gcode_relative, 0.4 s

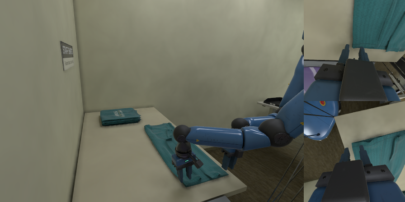R 384 112 47, 9 10 -99, 66 74 13, 32. L 553 301 51, -10 -11 -99, -66 -74 14, 32. Base. Camera 416 899 571, 45 -85 -27, -88 -47 3

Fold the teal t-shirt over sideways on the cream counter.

T1 G91 G1 X4.1 Y-0.8 Z-16.9
T2 G91 G1 X-2.9 Y-5.3 Z-20.9
